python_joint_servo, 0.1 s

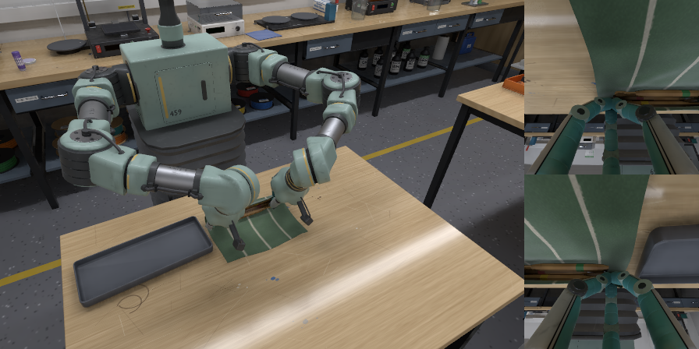R joints 94 14 -102 75 -95 121 -41, 437 -54 36, -57 2 -82, -43 -86 28, 0, tips 0 -7 148, 6 2 147, -9 4 148. L joints 93 21 -102 78 -101 126 -50, 442 115 35, -57 1 -82, 39 -88 -29, 0, tips 0 7 147, 5 -2 147, -8 -6 147. Torso joints 285. Base. Camera 1013 -231 628, -70 37 -61, 47 88 0
right.servo_j([1.634, 0.253, -1.779, 1.306, -1.654, 2.104, -0.720])
right.gripper.move(0.000)
right.move_thumb(0.000, -0.007, 0.148)
right.move_index(0.006, 0.002, 0.147)
right.move_middle(-0.009, 0.004, 0.148)
left.servo_j([1.630, 0.370, -1.772, 1.353, -1.769, 2.207, -0.873])
left.gripper.move(0.000)
left.move_thumb(0.000, 0.007, 0.147)
left.move_index(0.005, -0.002, 0.147)
left.move_middle(-0.008, -0.006, 0.147)
torso.move(0.285)
base.move(0.000, 0.000, 0.000)

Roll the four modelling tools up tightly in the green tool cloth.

right.servo_j([1.636, 0.253, -1.778, 1.308, -1.654, 2.104, -0.718])
right.move_thumb(0.000, -0.014, 0.146)
right.move_index(0.009, 0.006, 0.144)
right.move_middle(-0.009, 0.005, 0.144)
left.gripper.move(0.015)
left.move_thumb(0.000, -0.011, 0.137)
left.move_index(-0.016, 0.009, 0.132)
left.move_middle(0.013, 0.008, 0.132)
